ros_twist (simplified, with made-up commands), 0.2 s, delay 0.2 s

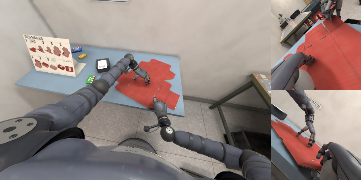R 423 -42 828, 59 19 -79, 75 24 62, 17, tips 17 24 106, 17 69 108, 6 43 75, -10 40 66, -22 39 60. L 614 89 815, 0 -3 -100, 15 99 -3, 96, tips 15 11 122, 21 -106 124, 4 -106 125, -13 -107 122, -28 -104 102. Base. Camera 118 17 1406, 56 14 -82, 24 -97 0

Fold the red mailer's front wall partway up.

right_twist: {linear: {x: 0.008, y: 0.026, z: -0.008}, angular: {x: -0.04, y: 0.14, z: -0.09}}
right_gripper: {position: 0.016}
right_thumb: {thumb_x: 0.000, thumb_y: 0.000, thumb_z: 0.000}
right_index: {index_x: 0.000, index_y: 0.000, index_z: 0.000}
right_middle: {middle_x: 0.000, middle_y: 0.000, middle_z: 0.000}
right_ring: {ring_x: 0.000, ring_y: 0.000, ring_z: 0.000}
right_little: {little_x: 0.000, little_y: 0.000, little_z: 0.000}
left_twist: {linear: {x: 0.000, y: 0.000, z: 0.000}, angular: {x: 0.00, y: 0.00, z: 0.00}}
left_gripper: {position: 0.096}
left_thumb: {thumb_x: 0.000, thumb_y: 0.000, thumb_z: 0.000}
left_index: {index_x: 0.000, index_y: 0.000, index_z: 0.000}
left_middle: {middle_x: 0.000, middle_y: 0.000, middle_z: 0.000}
left_ring: {ring_x: 0.000, ring_y: 0.000, ring_z: 0.000}
left_little: {little_x: 0.000, little_y: 0.000, little_z: 0.000}
cmd_vel: {linear: {x: 0.000, y: 0.000}, angular: {z: 0.00}}
